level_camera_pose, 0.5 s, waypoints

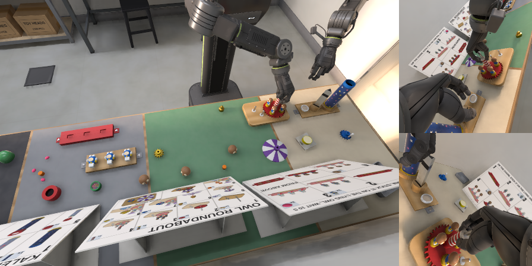R 361 626 532, -1 100 -3, 50 -2 -87, 12, tips 13 26 104, 20 49 106, 5 51 106, -9 36 47, -18 35 43. L 499 576 626, 0 100 0, 29 1 96, 26, tips 13 -20 105, 20 -58 105, 5 -59 105, -9 -34 55, -18 -34 49. Base. Camera 726, 2 87 50, 100 -3 0
R590656383499600497550498413012t500500500i500500500m500500500r500500500l500500500 L625644407500600500529501596026t500500500i500500500m500500500r500500500l500500500 B500500500

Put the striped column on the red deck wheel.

R590658383499600497550498413001t501513496i499492498m500492497l501499500 L625644407500600500529500596026t499500500r500500499l501500499 B500501500
